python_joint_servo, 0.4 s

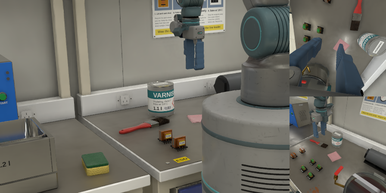R joints -34 28 110 1 42 81, 449 289 232, 0 1 -100, 73 68 0, 46. Torso joints 266. Camera -1033 0 490, 93 29 -24, 29 -95 -4
arm.servo_j([-0.601, 0.484, 1.919, 0.012, 0.735, 1.413])
arm.gripper.move(0.046)
torso.move(0.266)

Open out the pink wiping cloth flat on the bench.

arm.servo_j([-0.464, 0.595, 1.699, -0.002, 0.835, 1.563])
